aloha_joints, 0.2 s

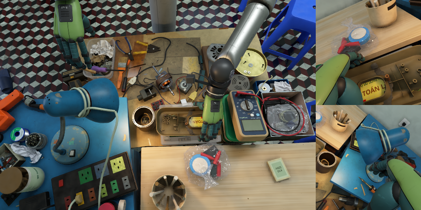R joints 35 27 -30 115 24 -97 34, 543 -157 237, 0 0 -100, 100 8 0, 96, tips 15 -12 123, 21 106 124, 4 106 125, -13 107 122, -28 104 102. L joints 39 28 -56 63 28 -35 57, 671 198 -18, 11 -29 -95, -98 -20 -5, 96, tips 13 24 116, 21 -119 116, 4 -119 117, -13 -120 114, -28 -116 93. Camera 861 107 701, -32 -9 -94, -10 99 -6
[0.681, 0.493, -0.972, 1.104, 0.482, -0.613, 0.997, 1.00, 0.013, 0.024, 0.116, 0.021, -0.119, 0.116, 0.004, -0.119, 0.117, -0.013, -0.120, 0.114, -0.028, -0.116, 0.093, 0.615, 0.467, -0.531, 2.014, 0.425, -1.698, 0.599, 1.00, 0.015, -0.012, 0.123, 0.021, 0.106, 0.124, 0.004, 0.106, 0.125, -0.013, 0.107, 0.122, -0.028, 0.104, 0.102]

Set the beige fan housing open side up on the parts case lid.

[0.679, 0.495, -0.970, 1.109, 0.479, -0.615, 1.000, 1.00, 0.015, 0.029, 0.113, 0.021, -0.122, 0.114, 0.004, -0.123, 0.115, -0.013, -0.124, 0.111, -0.029, -0.119, 0.090, 0.615, 0.467, -0.531, 2.014, 0.425, -1.698, 0.599, 1.00, 0.015, -0.012, 0.123, 0.021, 0.106, 0.124, 0.004, 0.106, 0.125, -0.013, 0.107, 0.122, -0.028, 0.104, 0.102]
